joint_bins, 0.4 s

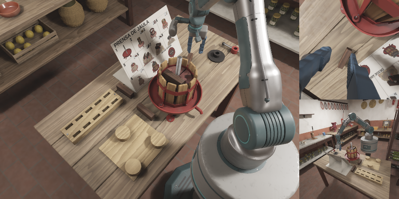R joints 42 48 92 0 41 20, 479 -396 173, -1 1 -100, 88 47 0, 42. Torso joints 255. Base. Camera 98 430 1029, 35 -43 -83, -79 -62 -1

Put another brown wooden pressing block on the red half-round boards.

127 167 95 127 122 161 119 128 128 128 128
